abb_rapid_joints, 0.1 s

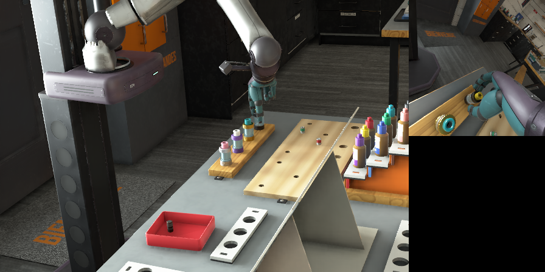R joints -35 65 -56 88 -108 -95 16, 491 80 60, 1 0 -100, -54 84 -1, 42, tips 15 19 124, 24 75 125, 6 75 125, -10 41 64, -22 40 57. Torso joints 680. Base. Camera 1265 -1505 733, -48 79 -38, 87 49 -8
MoveAbsJ [-34.6,65.4,-56.4,88.4,-108.1,-95.4,16.2], vmax, fine, tool0;
g_MoveTo 41.6;
Set_thumb [15.2,18.6,124.4];
Set_index [23.8,75.2,125.2];
Set_middle [6.3,75.4,124.9];
Set_ring [-9.9,41.3,64.0];
Set_little [-21.8,39.6,56.9];
Set_torso [680.1];
Set_base [0.0,0.0,0.0];

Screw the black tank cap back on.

MoveAbsJ [-37.2,68.3,-55.8,78.1,-125.9,-100.8,-6.9], vmax, fine, tool0;
Set_thumb [15.3,18.1,124.3];
Set_index [23.6,75.8,125.2];
Set_middle [6.4,75.5,124.9];
Set_ring [-9.9,40.9,65.0];
Set_little [-20.9,39.4,58.1];
Set_base [0.1,0.1,0.0];
